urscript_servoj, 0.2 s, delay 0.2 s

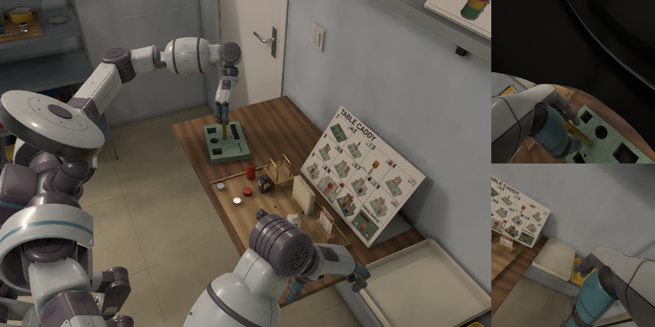R joints 112 74 -36 105 79 -96 24, 676 -497 337, 0 0 -100, 100 0 0, 119, tips 21 -13 152, 30 130 154, 6 130 155. L joints 136 67 -95 85 131 -96 -89, 686 431 137, -1 0 -100, 36 93 0, 20, tips 21 -37 153, 35 -77 155, 8 -77 154. Torso joints 279. Camera 386 -908 1122, 21 71 -67, 96 -28 0
servoj([1.9531, 1.2947, -0.6368, 1.8340, 1.3780, -1.6804, 0.4224]) # right
rq_move(0) # right
set_thumb([0.021, -0.013, 0.152]) # right
set_index([0.030, 0.130, 0.154]) # right
set_middle([0.006, 0.130, 0.155]) # right
servoj([2.3822, 1.1611, -1.6614, 1.4846, 2.2821, -1.6679, -1.5577]) # left
rq_move(213) # left
set_thumb([0.021, -0.037, 0.153]) # left
set_index([0.035, -0.077, 0.155]) # left
set_middle([0.008, -0.077, 0.154]) # left
set_torso([0.279])

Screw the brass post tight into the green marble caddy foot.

servoj([1.9562, 1.2930, -0.6362, 1.8326, 1.3773, -1.6836, 0.4216]) # right
servoj([2.4324, 1.3492, -1.6812, 1.7147, 2.1154, -1.2353, -0.8718]) # left
rq_move(192) # left
set_thumb([0.021, -0.033, 0.153]) # left
set_index([0.034, -0.082, 0.155]) # left
set_middle([0.009, -0.083, 0.155]) # left
set_torso([0.277])
